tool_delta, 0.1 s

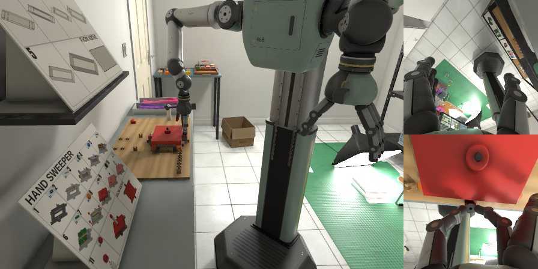R -85 517 1222, -1 100 0, -22 0 98, 13, tips 0 -16 145, 23 103 129, 0 14 145, -23 98 133. L 296 242 515, 0 100 0, -72 0 69, 126, tips 0 76 145, 23 -74 147, 0 -74 147, -23 -74 147. Base. Camera 1400, 0 41 91, 100 0 0

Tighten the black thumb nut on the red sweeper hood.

R498499503500499557501t500500500i500500500m500501502r500505495 L500500500 B500500500
